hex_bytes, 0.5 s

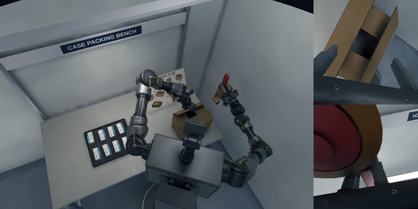R 492 1180 962, -45 -37 81, -89 9 -46, 22. L 275 1323 843, 40 90 15, 66 -18 -73, 104. Base. Camera 1649, 1 83 55, 100 -2 0

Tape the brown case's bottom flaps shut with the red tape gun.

88B8097B98187F57F0FFF78280981F89181EB910DC800800800
